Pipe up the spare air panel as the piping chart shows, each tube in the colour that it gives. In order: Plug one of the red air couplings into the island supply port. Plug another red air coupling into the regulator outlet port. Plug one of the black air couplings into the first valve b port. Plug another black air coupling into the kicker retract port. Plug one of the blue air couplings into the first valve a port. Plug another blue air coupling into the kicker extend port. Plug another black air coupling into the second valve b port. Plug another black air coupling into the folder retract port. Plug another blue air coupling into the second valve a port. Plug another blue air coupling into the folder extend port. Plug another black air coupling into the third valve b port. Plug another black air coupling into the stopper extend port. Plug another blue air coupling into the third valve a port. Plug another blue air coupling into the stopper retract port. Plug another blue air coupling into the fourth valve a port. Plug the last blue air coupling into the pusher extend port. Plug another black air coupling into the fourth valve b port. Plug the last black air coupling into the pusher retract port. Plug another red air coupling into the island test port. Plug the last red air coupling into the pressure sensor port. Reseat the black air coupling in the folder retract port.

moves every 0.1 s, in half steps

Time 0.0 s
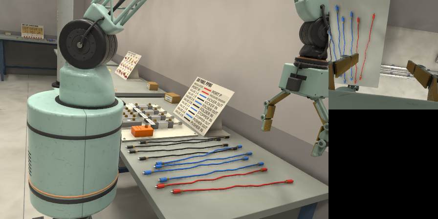C516 R607569440500600500544500410176e543385445

hold
R501500497
R498500494 B500500502
R499500491500502500500 B500500504
R500500486500504500500 B500500506
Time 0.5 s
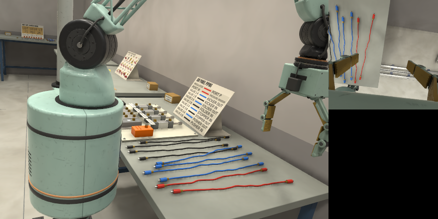C516 R607569439500600500544500410176e543385445

R498500479 B500500508
R498500475500504500500 B500500510
R498500475500504500500 B500500512
R497500471500506500500 B500500513
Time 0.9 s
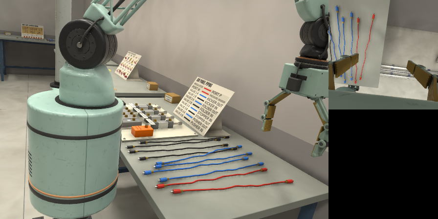C516 R607569440500600501544500410176e543385445

R497500463500506500500 B500500515
R497500459500506500500 B500500516
R497500459497506499500 B500500518
R496500457497508499500 B500500519
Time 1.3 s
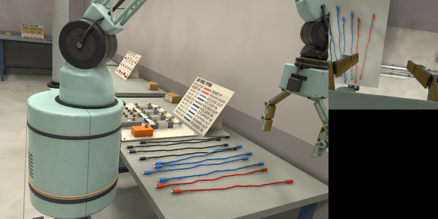C516 R607569439500600501544500410176e543385445

R495500453498508501500 B500500520
R496500447500508500500 B500500521
R496500447500510500500 B500500522
R494500447498510501500 B500500523
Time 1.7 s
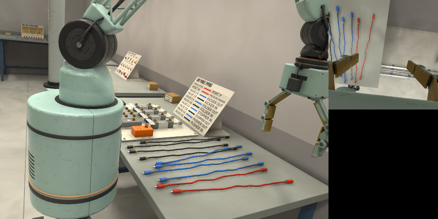C516 R607569439500600501544501410176e543385445

R496500447497508499500 B500500523
R495500446499508498500 B500500523
R494498444500510500500 B500500523
R494500444498510501500 B500500524
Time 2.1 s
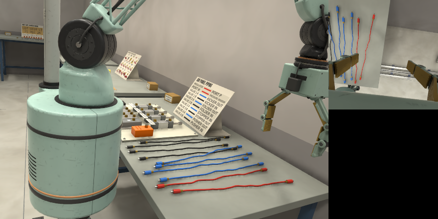C516 R607569439500600501544501410176e543385445

R495502446498510501500 B500500524
R495500446497510499500 B500500523
R495500446497508499500 B500500523
R495500448498508501500 B500500522
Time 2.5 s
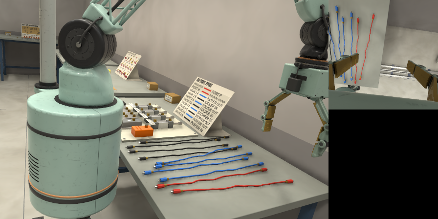C516 R607569439500600500544500410176e543386446

R497500452500508500500 B500500521
R497500452500508500500 B500500520
R495500456497508499500 B500500520
R496500457497508499500 B500500518
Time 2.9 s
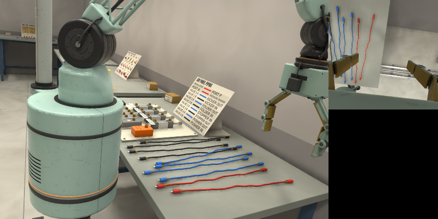C516 R607569440500600501544501410176e543386446

R496500462498506501500 B500500517
R497500463500506500500 B500500515
R497500471500506500500 B500500514
R497498473 B500500512
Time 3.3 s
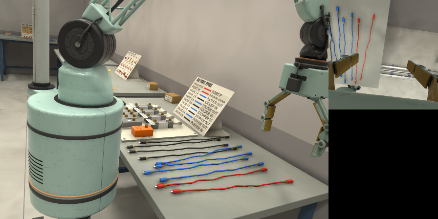C516 R607569440500600501544501410176e542386446

R498500475498504501500 B500500510
R498500479 B500500508
R500500486500502500500 B500500506
R499500491499502498500 B500500505
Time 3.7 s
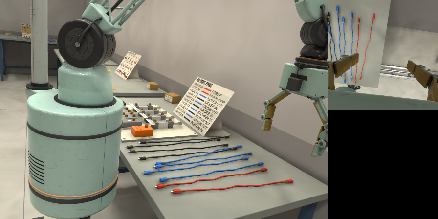C516 R607569440500600500545501410176e542386446

R498502494
R498500497
R499498496 B500500501
R499500496500502500500 B500499503
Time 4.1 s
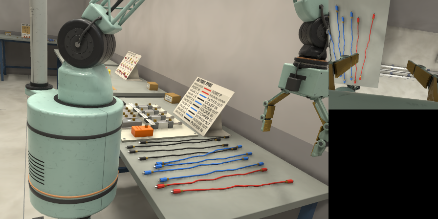C516 R607569440500600500545500410176e542386446

R498500494 B499498504
R499500491500502500500 B498497505
R495498489500502500500 B499497506
R496500491500504500500 B498496508
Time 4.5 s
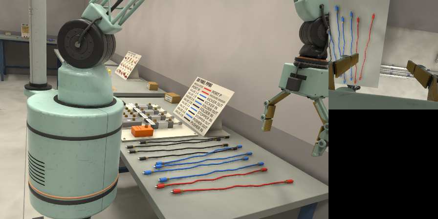C516 R607568439500600500544500410176e542385446

R495502489500504500500 B498496510
R493500483500504500500 B498495511
R495500484500504500500 B497495512
R490500481500506500500 B497494513
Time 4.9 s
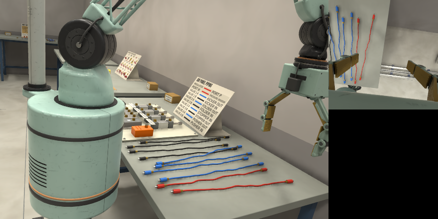C516 R608569440500600500544500410176e543385445

R491500479500506500500 B497493514
R491502479499506503500 B496493515
R489500476499506503500 B495492516
R491500475500508500500 B495492517
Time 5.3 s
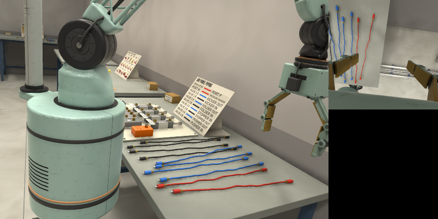C516 R607569439500600500544500410176e544385444

R491500475500508500500 B495492519
R488498474500508500500 B495491520
R490500473498508501500 B495491520
R490502471498508501500 B494491520
